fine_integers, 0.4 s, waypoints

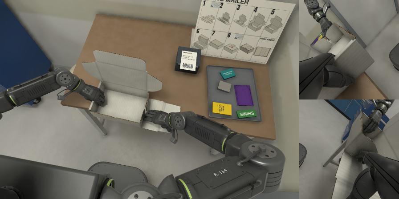R 380 -220 807, -1 -1 -100, 29 96 -1, 81, tips 13 -31 89, 18 110 90, 3 111 91, -10 111 87, -26 104 71. L 440 96 819, 1 -1 -100, 11 99 -1, 6, tips 14 -41 104, 18 -59 104, 4 -61 104, -10 -59 102, -23 -61 92. Base. Camera 124 -215 1652, 41 6 -91, 17 -98 1
38034,-21993,80694,-4635,-31030,102,8060,1269,-3141,8903,1816,10969,9001,280,11068,9076,-1012,11087,8750,-2570,10447,7076,43965,9585,81923,1747,31232,-206,616,1364,-4131,10390,1773,-5942,10434,383,-6071,10432,-1043,-5855,10179,-2338,-6106,9152,0,0,0

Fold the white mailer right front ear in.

39490,-17612,79984,126,-31372,53,8060,1270,-3160,8887,1816,10960,9008,343,11066,9057,-1042,11124,8732,-2598,10567,7005,43857,9589,80884,1764,31310,-131,7,1454,-5445,9820,1769,-5714,10368,381,-6064,10435,-1036,-5745,10158,-2307,-6166,9157,-1,-7,-1
